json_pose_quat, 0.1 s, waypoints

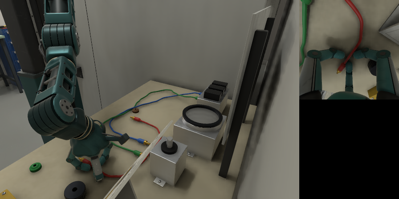R 378 -313 -1, -2 0 -100, -14 -99 0, 26, tips 0 -21 137, 18 11 137, -18 11 137. Base. Camera 669 -585 429, -35 80 -48, 92 40 -1
{"arm": {"position": [0.378, -0.313, -0.001], "rotation": [0.001, -0.998, 0.070, 0.009], "gripper": 0.026, "thumb": [0.000, -0.021, 0.137], "index": [0.018, 0.011, 0.137], "middle": [-0.018, 0.011, 0.137]}, "base": [0.000, 0.000, 0.000]}

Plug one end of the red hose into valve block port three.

{"arm": {"position": [0.378, -0.313, -0.005], "rotation": [0.001, -0.997, 0.073, 0.010], "thumb": [0.000, -0.022, 0.136], "index": [0.019, 0.011, 0.137]}, "base": [0.000, 0.000, -0.001]}
